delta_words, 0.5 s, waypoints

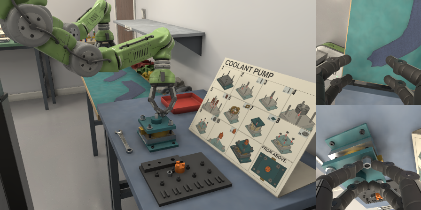R 14 386 885, 1 93 -38, 100 0 1, 11, tips 18 -15 147, 18 12 146, -18 7 143, -18 -7 144. L -280 312 1434, 0 100 0, 86 0 51, 55, tips 19 35 146, 18 -36 146, -18 -35 147, -18 35 146. Base. Camera 481, 0 38 93, 100 1 0

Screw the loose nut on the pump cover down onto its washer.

R right 9 down 1 away 2 ccw 39 open 6t500497500i500504500m500504500r500496500 L right 0t500500500i500499500m500500500r500500500 B500500500
